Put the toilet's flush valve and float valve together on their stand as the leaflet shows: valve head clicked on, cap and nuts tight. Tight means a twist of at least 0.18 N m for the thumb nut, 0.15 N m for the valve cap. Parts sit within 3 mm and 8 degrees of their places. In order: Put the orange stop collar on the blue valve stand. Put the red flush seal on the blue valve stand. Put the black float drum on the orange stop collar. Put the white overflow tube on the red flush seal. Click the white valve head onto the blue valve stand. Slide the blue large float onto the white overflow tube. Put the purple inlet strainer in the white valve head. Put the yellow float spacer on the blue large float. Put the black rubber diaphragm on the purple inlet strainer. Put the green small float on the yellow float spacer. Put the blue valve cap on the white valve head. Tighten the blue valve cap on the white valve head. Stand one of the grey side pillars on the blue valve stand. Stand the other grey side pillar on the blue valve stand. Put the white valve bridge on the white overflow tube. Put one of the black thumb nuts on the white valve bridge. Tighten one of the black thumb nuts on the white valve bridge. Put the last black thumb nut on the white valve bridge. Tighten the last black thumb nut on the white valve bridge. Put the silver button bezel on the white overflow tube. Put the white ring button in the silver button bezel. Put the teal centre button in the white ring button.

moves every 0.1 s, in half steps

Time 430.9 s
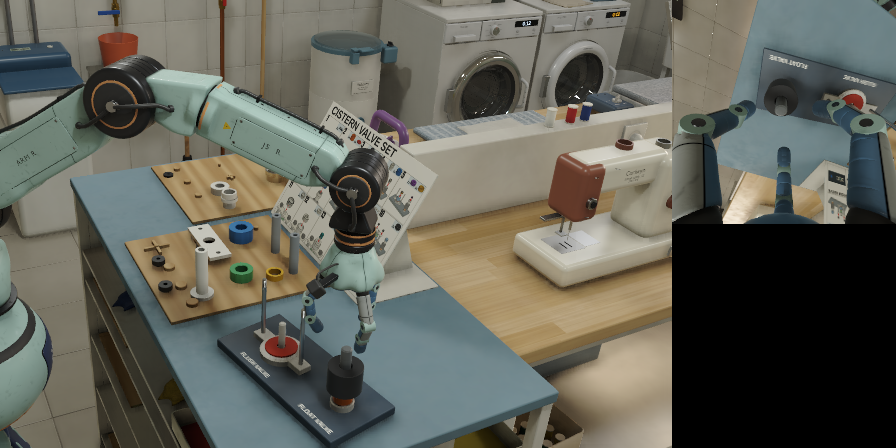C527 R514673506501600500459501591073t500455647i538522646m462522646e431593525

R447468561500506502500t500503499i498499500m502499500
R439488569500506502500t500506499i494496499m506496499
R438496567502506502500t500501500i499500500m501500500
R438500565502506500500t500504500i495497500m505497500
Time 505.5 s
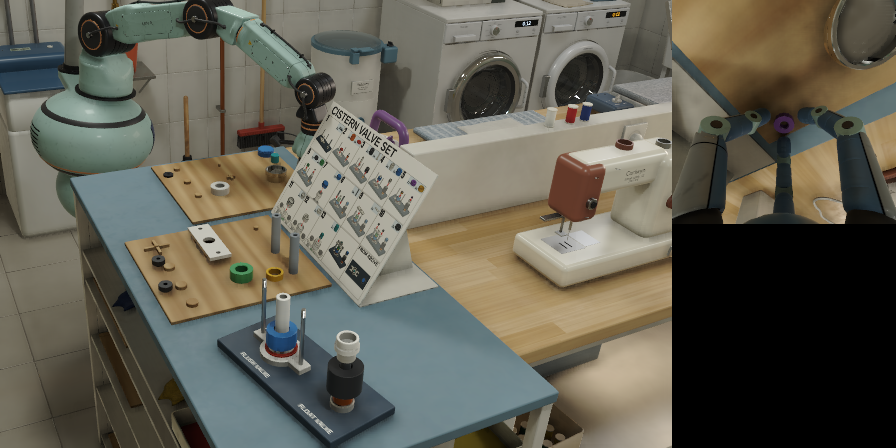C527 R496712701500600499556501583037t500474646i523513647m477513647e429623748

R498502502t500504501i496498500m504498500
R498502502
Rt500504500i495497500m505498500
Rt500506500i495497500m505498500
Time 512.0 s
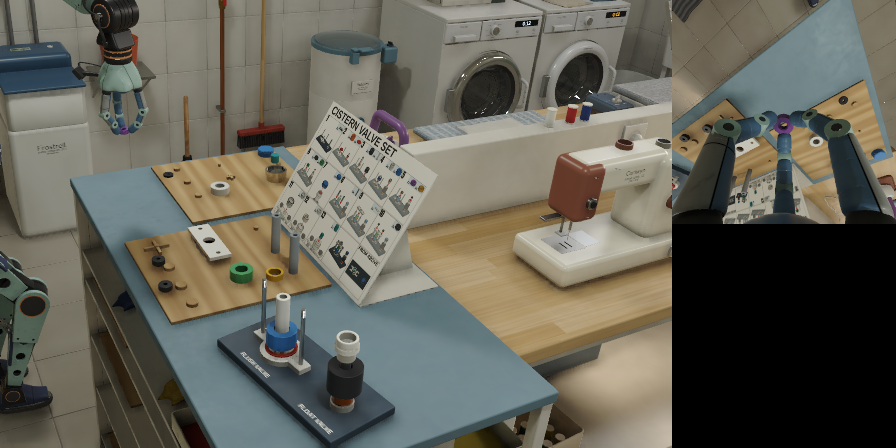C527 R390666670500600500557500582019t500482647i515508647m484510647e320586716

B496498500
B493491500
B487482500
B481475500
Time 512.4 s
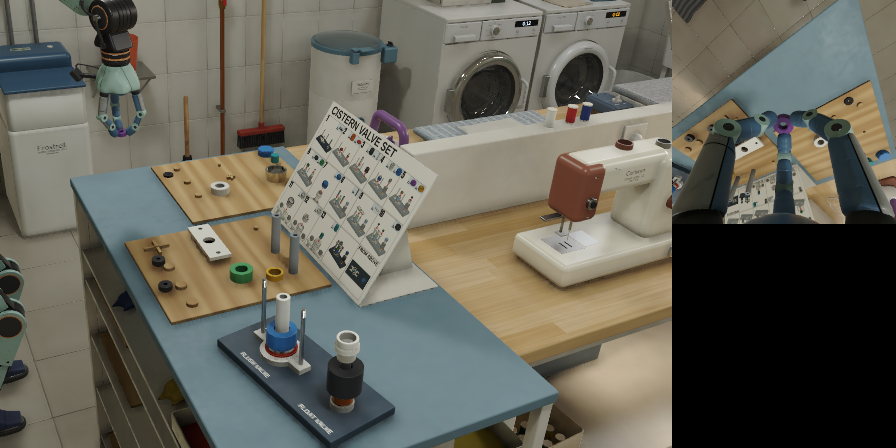C527 R390666665500600500557500582019t500482647i515508647m484510647e319586712

B477471500
B476471501
B478474501
B482478500
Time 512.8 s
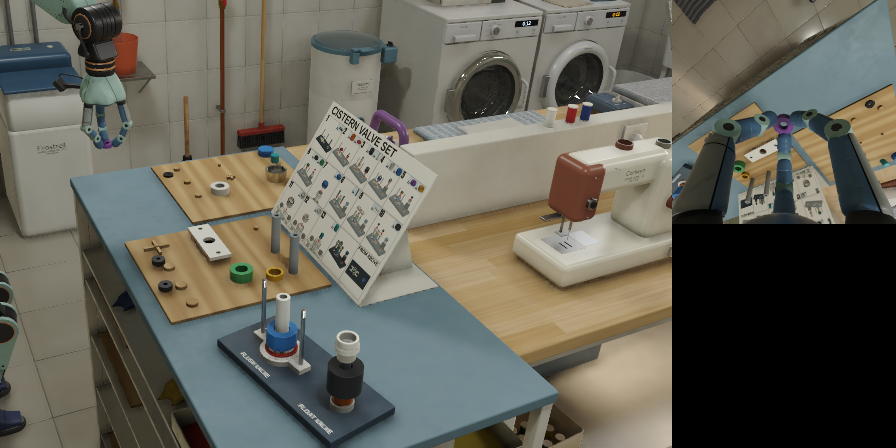C527 R386667650500600500557500582019t500482647i515508647m484510647e315586696

B488485500
Rt499508496i493498497 B495493500
B499498500
B501499500
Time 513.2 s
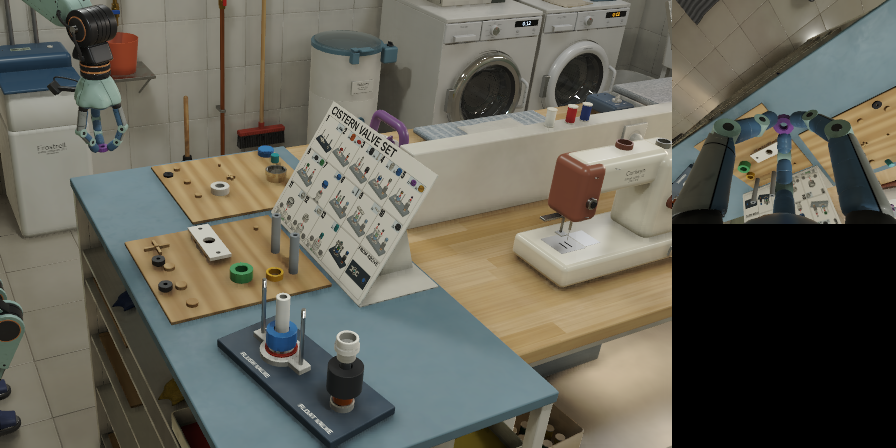C527 R386666646500600500557500582019t500483647i514509647m483510647e314586691

B501497500
B500494500
B499492500
B500491500
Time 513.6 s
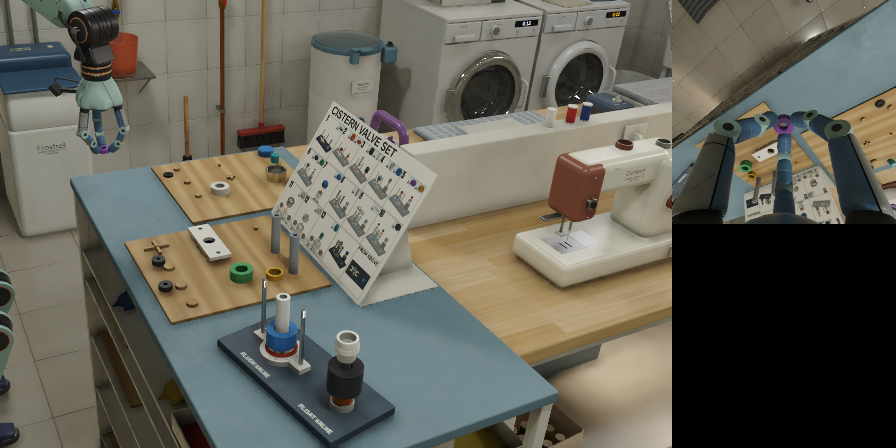C527 R387666643500600500557500582019t500483647i514509647m483510647e315586689

B500489500
B500488500
B500486500
B500484500
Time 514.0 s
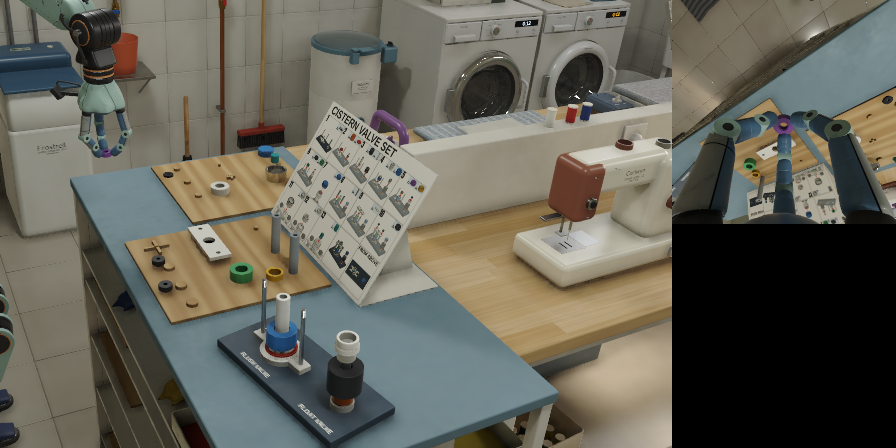C527 R389666638500600500557500582019t500483647i514509647m483510647e317586684

B500483500
B501482500
B501480499
B500479499
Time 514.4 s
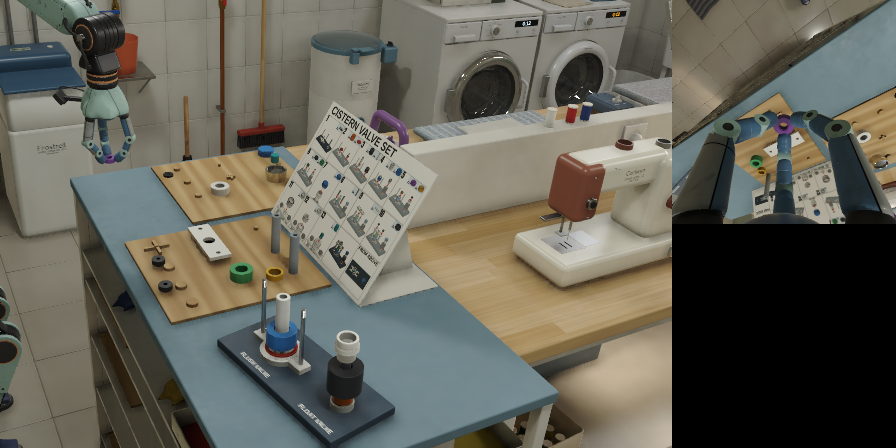C527 R392666632500600500557500582019t500483647i514509647m483510647e321586677

B500477500
B501476500
B501474500
Rt499508497i494496497 B501473500
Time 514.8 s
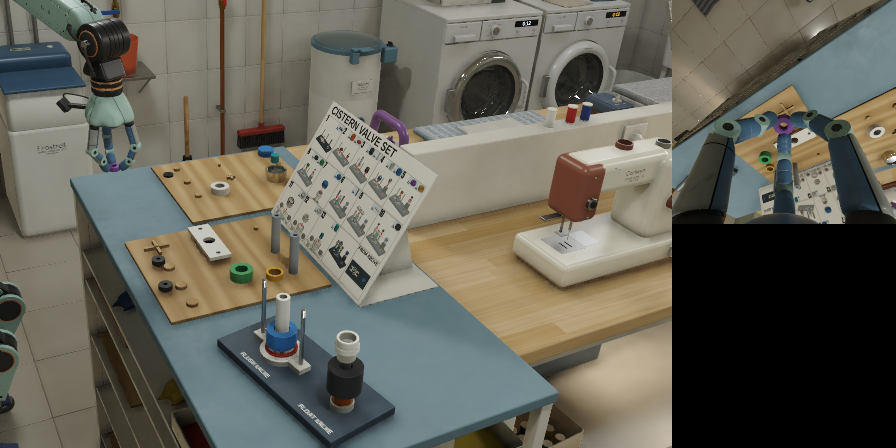C527 R398666621500600500557500582019t500483647i514509647m483510647e326586668

B500472500
B500471500
B500470500
B501468499
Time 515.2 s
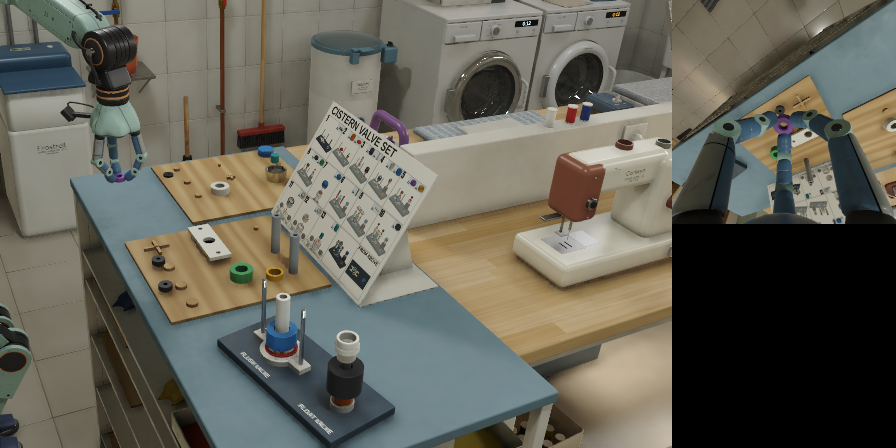C527 R403666609500600500557500582019t500483647i514508647m483510647e331586656

B501468499
B501467500
B501466500
B501464500
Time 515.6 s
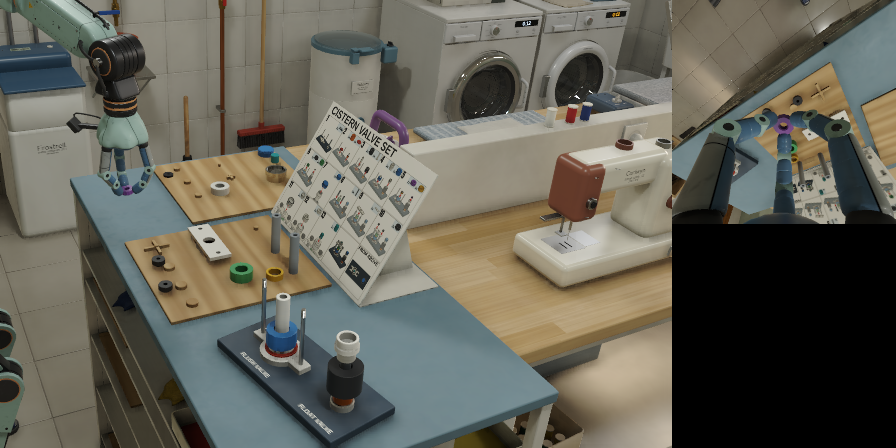C527 R410666596500600500557500582019t500483647i514508647m483510647e338586643

B500463500
B500463500
B501462499
B501462499
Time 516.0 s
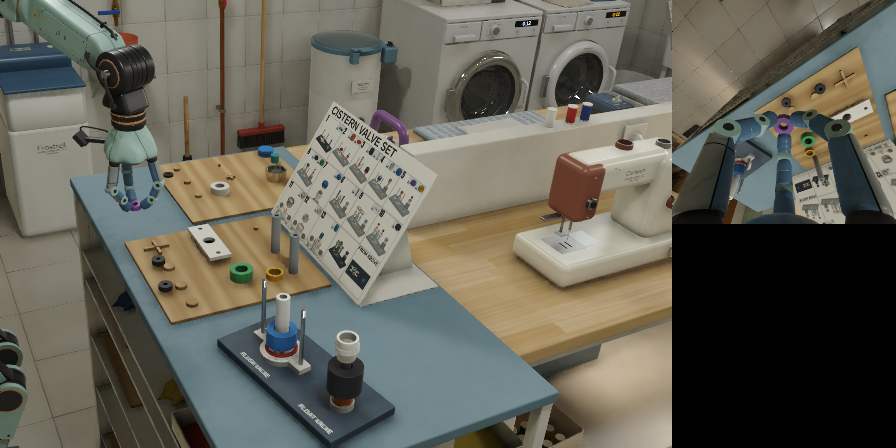C527 R417666581500600500557500582019t500483647i514508647m483510647e345586628

B501462500
B501461500
B501460500
B501460499
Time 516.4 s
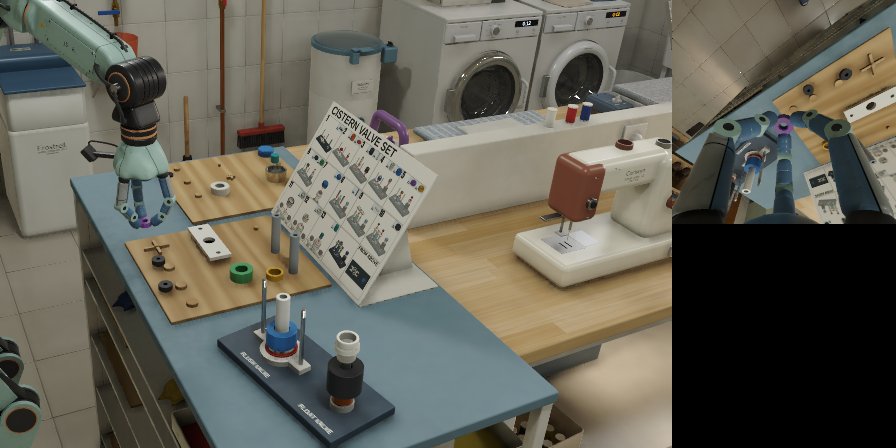C527 R425666565500600500557500582019t500483647i514508647m483510647e353586613

B500460499
B500459500
B501459500
B501459500
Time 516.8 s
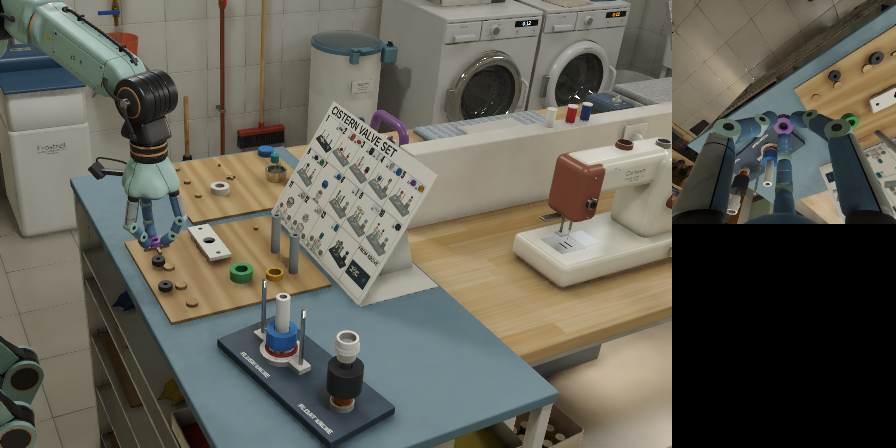C527 R433666549500600500557500582019t500483647i514508647m483510647e361586597

B501459500
B501459500
B501460499
B501460499
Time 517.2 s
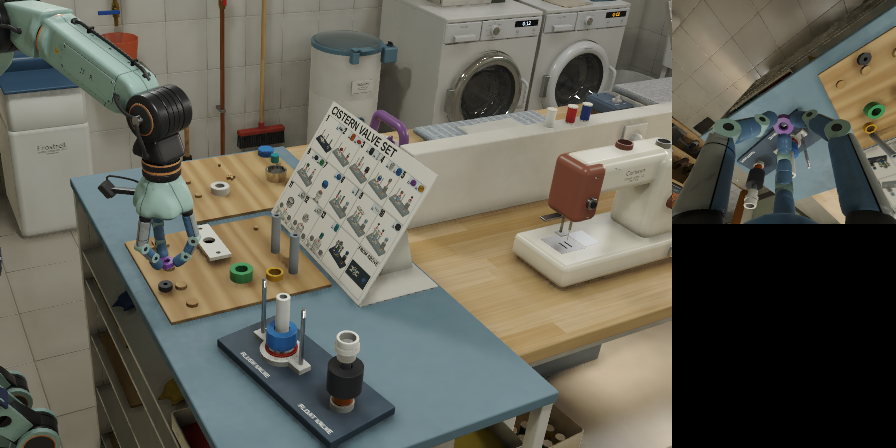C527 R441666533500600500557500582019t500483647i514508647m483510647e369586581

B501460500
B501460500
B500461500
B500461499
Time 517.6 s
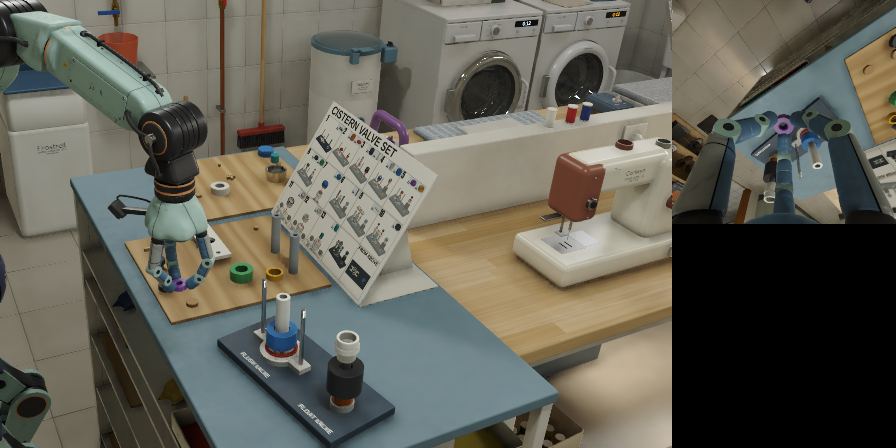C527 R449667517500600500557500582019t500483647i514508647m483510647e377586565

B501462499
B501463500
B501463500
Rt499508496i494497497m508492496 B501463500
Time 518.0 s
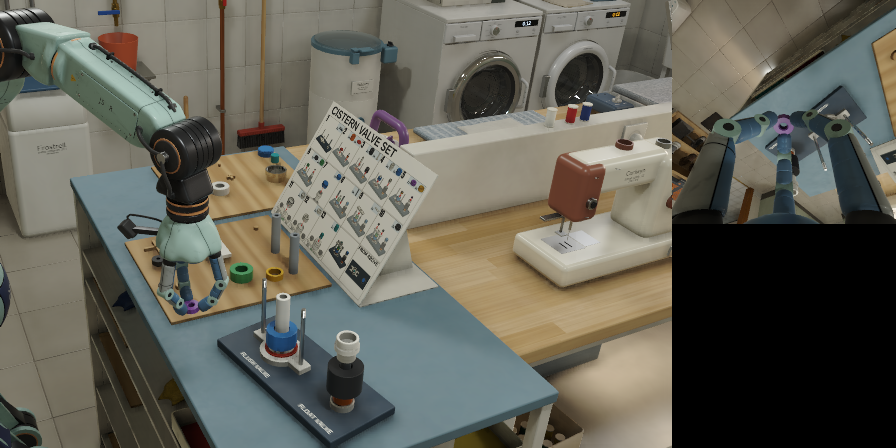C527 R456666503500600500558500582019t500483647i514508647m483510647e384586551

B501464500
B500464500
B500466499
B501467499
